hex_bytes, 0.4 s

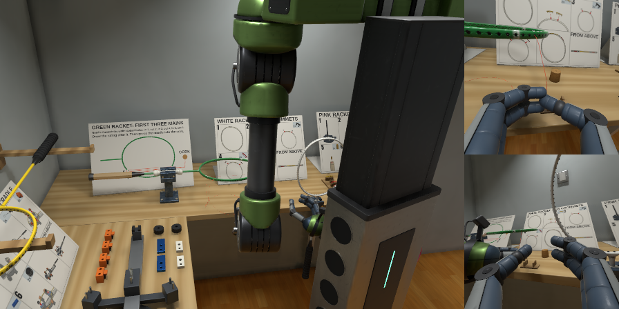R 266 697 1117, -44 -30 85, 89 0 46, 29, tips 0 -24 145, 12 22 146, -12 22 146. L 132 736 1196, -4 25 97, 100 0 4, 0, tips 0 5 130, 12 -2 131, -12 -2 131. Base. Camera 1561, 1 42 91, 100 -3 0

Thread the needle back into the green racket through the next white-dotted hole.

800800800800800800C5B8008008008008008008008008007957E97B27FB71F7FBFFF800800800800800800800800800800800800
